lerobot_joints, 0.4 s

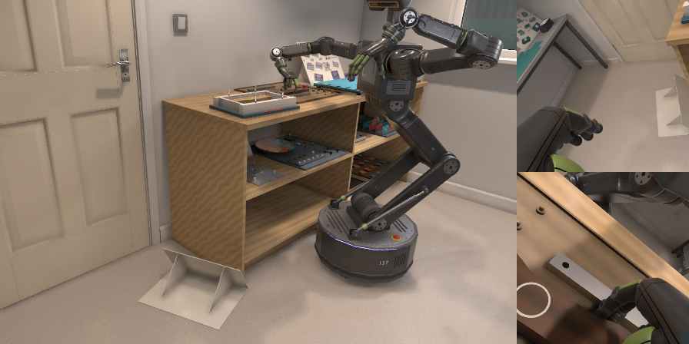R joints 99 72 -110 74 124 -103 -128, 362 -462 845, 0 0 -100, -64 77 0, 46, tips 15 19 124, 24 78 125, 6 82 125, -9 40 59, -21 38 54. L joints 67 121 -38 125 110 -72 14, 282 431 1057, 0 0 -100, -100 0 0, 96, tips 15 12 123, 21 -106 124, 4 -106 125, -13 -107 122, -28 -104 102. Torso joints 322. Base. Camera 840 1793 1254, -13 -92 -37, -99 12 3
{"right_j1.pos": 99.2, "right_j2.pos": 72.5, "right_j3.pos": -110.3, "right_j4.pos": 74.3, "right_j5.pos": 124.4, "right_j6.pos": -103.4, "right_j7.pos": -127.8, "right_grip.pos": 48, "right_thumb_x.pos": 15.1, "right_thumb_y.pos": 18.6, "right_thumb_z.pos": 124.3, "right_index_x.pos": 24.4, "right_index_y.pos": 77.7, "right_index_z.pos": 125.4, "right_middle_x.pos": 6.2, "right_middle_y.pos": 81.8, "right_middle_z.pos": 125.0, "right_ring_x.pos": -9.3, "right_ring_y.pos": 40.0, "right_ring_z.pos": 58.6, "right_little_x.pos": -20.6, "right_little_y.pos": 38.3, "right_little_z.pos": 53.9, "left_j1.pos": 66.5, "left_j2.pos": 120.9, "left_j3.pos": -37.8, "left_j4.pos": 125.3, "left_j5.pos": 109.9, "left_j6.pos": -71.8, "left_j7.pos": 14.4, "left_grip.pos": 100, "left_thumb_x.pos": 15.1, "left_thumb_y.pos": 12.0, "left_thumb_z.pos": 123.1, "left_index_x.pos": 21.1, "left_index_y.pos": -105.7, "left_index_z.pos": 124.2, "left_middle_x.pos": 4.0, "left_middle_y.pos": -106.2, "left_middle_z.pos": 125.3, "left_ring_x.pos": -12.5, "left_ring_y.pos": -106.9, "left_ring_z.pos": 121.5, "left_little_x.pos": -28.1, "left_little_y.pos": -104.4, "left_little_z.pos": 102.2, "t1.pos": 321.8, "forward.pos": 0.0, "left.pos": 0.0, "turn_left.pos": 0.0}

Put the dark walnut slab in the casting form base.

{"right_j1.pos": 104.1, "right_j2.pos": 73.4, "right_j3.pos": -109.2, "right_j4.pos": 75.6, "right_j5.pos": 126.3, "right_j6.pos": -106.1, "right_j7.pos": -120.6, "right_grip.pos": 32, "right_thumb_x.pos": 19.9, "right_thumb_y.pos": 61.2, "right_thumb_z.pos": 108.1, "right_index_x.pos": 21.7, "right_index_y.pos": 52.0, "right_index_z.pos": 119.2, "right_middle_x.pos": 5.4, "right_middle_y.pos": 61.0, "right_middle_z.pos": 119.7, "right_ring_x.pos": -9.5, "right_ring_y.pos": 40.2, "right_ring_z.pos": 58.2, "right_little_x.pos": -20.1, "right_little_y.pos": 38.2, "right_little_z.pos": 54.1, "left_j1.pos": 66.6, "left_j2.pos": 121.0, "left_j3.pos": -38.1, "left_j4.pos": 125.4, "left_j5.pos": 109.8, "left_j6.pos": -71.6, "left_j7.pos": 14.4, "left_grip.pos": 100, "left_thumb_x.pos": 15.1, "left_thumb_y.pos": 12.0, "left_thumb_z.pos": 123.1, "left_index_x.pos": 21.1, "left_index_y.pos": -105.7, "left_index_z.pos": 124.2, "left_middle_x.pos": 4.0, "left_middle_y.pos": -106.2, "left_middle_z.pos": 125.3, "left_ring_x.pos": -12.5, "left_ring_y.pos": -106.9, "left_ring_z.pos": 121.5, "left_little_x.pos": -28.1, "left_little_y.pos": -104.4, "left_little_z.pos": 102.2, "t1.pos": 323.0, "forward.pos": -0.1, "left.pos": 0.0, "turn_left.pos": 0.0}
